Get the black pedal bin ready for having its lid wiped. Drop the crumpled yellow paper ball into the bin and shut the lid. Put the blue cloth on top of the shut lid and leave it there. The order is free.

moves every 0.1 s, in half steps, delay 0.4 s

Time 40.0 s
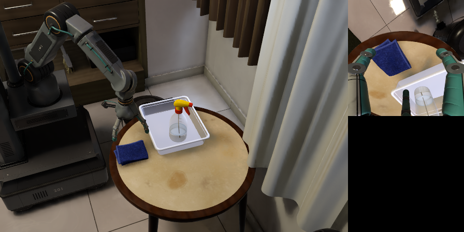C544 R457770506500600501565500576141t500422647i568539647m432539647e401662543

hold
hold
hold
hold
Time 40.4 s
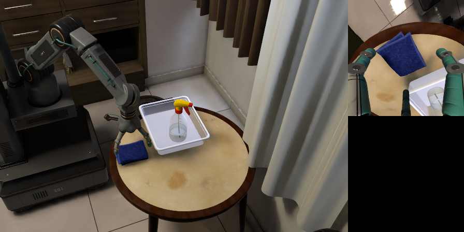C544 R460775495499600501567500574141t500422647i568539647m432539647e406670534

hold
hold
hold
R499500502
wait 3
Rt500496500i503502500m497502500
R500502500
R498506499
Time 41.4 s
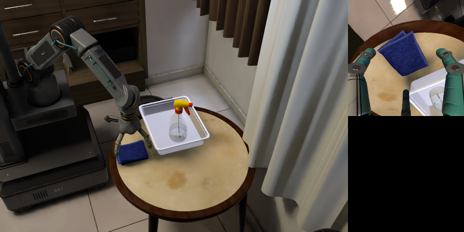C544 R460776495500600500567500574141t500422647i568539647m432539647e406671533

R497510498
R495512497
R495512497
R497512498
R497512498
R497512498
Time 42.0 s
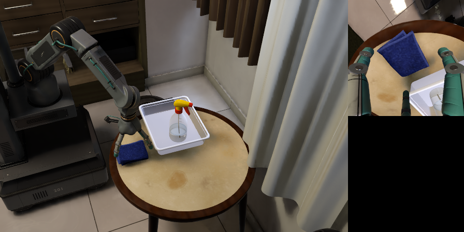C544 R460777494500600500567500574142t500417647i571541647m428541647e406671533

R497512498
R498512499
R498512499
R498512499
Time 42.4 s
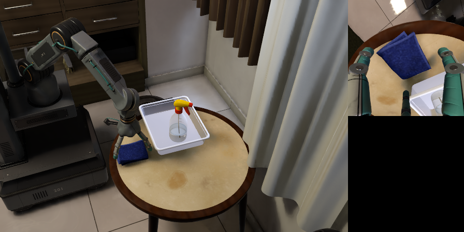C544 R459779494500600500567500574142t500417647i571541647m429541647e407672532

R498512499
R498512499
R498512499
R497512501
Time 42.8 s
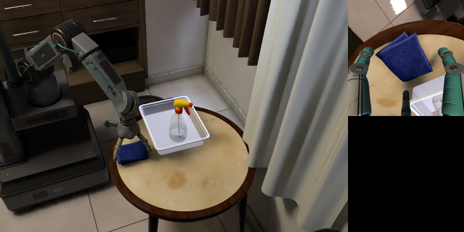C544 R459782494500600500567500574142t500417647i571541647m429541647e407673531

R497512501
R497512501
R498512499
R498512499
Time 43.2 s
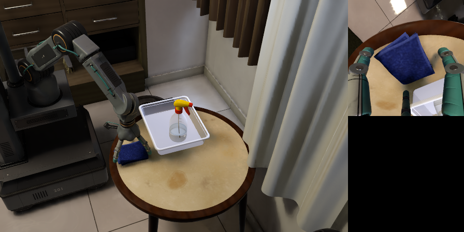C544 R459784493500600500567500574142t500417647i571541647m429541647e408674531

R500510500
R500510500
R500508500
R500506500
